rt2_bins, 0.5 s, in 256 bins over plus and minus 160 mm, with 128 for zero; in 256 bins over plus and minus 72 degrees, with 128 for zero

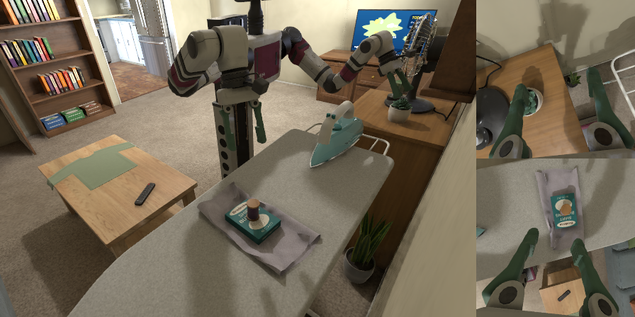R 433 -538 1068, 30 -16 -94, -47 -88 0, 58. L 605 193 991, 61 -11 -78, -11 -99 5, 100. Camera 765 -923 1367, -56 60 -57, 76 65 -6

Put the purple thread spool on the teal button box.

1 128 128 128 128 128 128 106 128 128 128 128 128 128 0
